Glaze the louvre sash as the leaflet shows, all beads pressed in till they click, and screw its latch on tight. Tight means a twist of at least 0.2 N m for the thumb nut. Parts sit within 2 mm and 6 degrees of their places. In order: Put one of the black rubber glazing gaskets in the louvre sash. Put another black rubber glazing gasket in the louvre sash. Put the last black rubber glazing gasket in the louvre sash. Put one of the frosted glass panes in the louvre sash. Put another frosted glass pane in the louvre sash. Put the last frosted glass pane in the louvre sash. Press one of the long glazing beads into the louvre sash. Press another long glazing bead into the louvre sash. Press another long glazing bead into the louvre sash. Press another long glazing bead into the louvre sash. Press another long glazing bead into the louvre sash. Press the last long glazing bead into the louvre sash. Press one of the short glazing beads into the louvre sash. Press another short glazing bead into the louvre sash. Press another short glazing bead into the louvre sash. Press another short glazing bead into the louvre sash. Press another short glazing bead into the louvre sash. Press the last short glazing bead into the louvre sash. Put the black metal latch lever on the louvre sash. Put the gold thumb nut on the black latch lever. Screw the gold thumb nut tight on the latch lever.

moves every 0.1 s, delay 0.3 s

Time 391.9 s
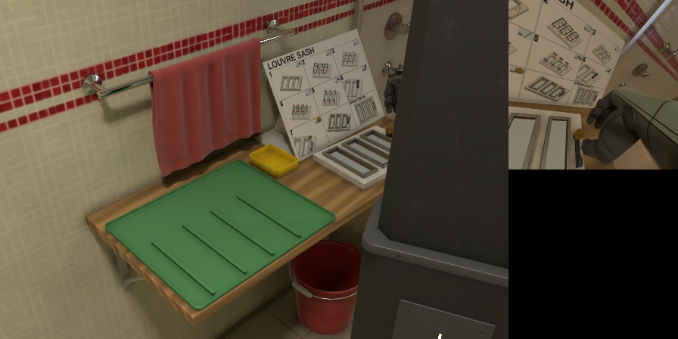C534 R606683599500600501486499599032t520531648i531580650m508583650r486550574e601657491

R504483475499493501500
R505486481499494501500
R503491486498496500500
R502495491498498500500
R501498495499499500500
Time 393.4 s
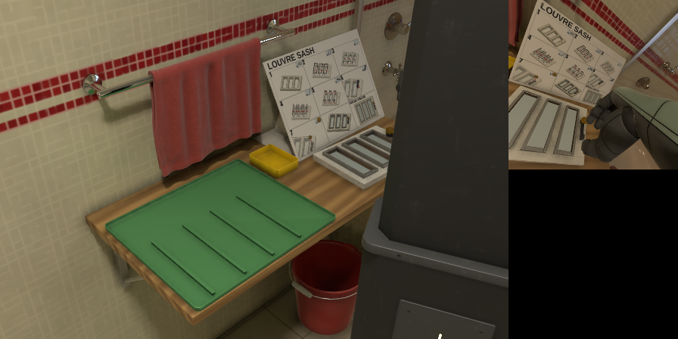C534 R609670580500600500469500595032t520531649i531581650m508582650r486548580e605661484

done
